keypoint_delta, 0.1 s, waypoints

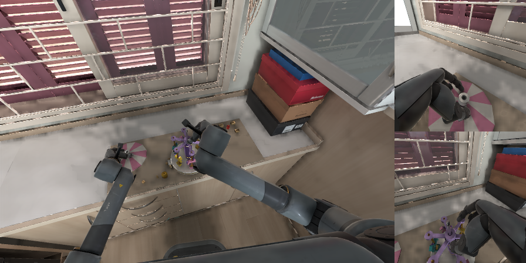R -16 522 400, -53 83 19, 46 10 88, 30, tips 17 14 123, 26 78 125, 6 44 75, -13 40 67. L -351 680 413, 32 76 57, 93 -12 -36, 25, tips 17 -18 124, 26 -75 125, 6 -44 68, -13 -41 61. Base. Camera 730, 0 78 63, 100 0 0

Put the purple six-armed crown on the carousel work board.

R500500500498499496503500504t500500500i500500500m500500499r500500501 L500500500504499499495500502t500502500i500497500m500501506r500501505 B500500500
